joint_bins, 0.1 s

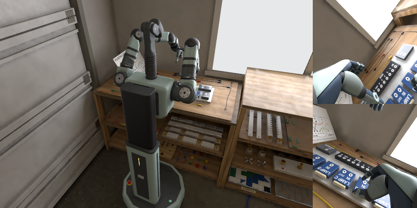R joints 141 -10 4 120 -22 22 20, 498 -38 157, -1 48 -88, 100 2 0, 15, tips 13 20 105, 13 59 105, 5 37 62, -9 34 55. L joints 145 2 50 85 52 -21 -6, 562 22 338, 0 0 -100, -100 0 0, 81, tips 13 10 103, 18 -89 104, 3 -89 105, -11 -90 102. Torso joints 730. Base. Camera -867 -504 996, 72 37 -58, 44 -90 -3

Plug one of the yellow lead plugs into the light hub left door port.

126 129 144 128 146 131 135 49 128 128 128 128 128 128 128 128 128 128 128 128 128 128 128 128 128 128 128 255 128 128 128 128 128 128 128 128 128 128 128 128 128 128 128 128
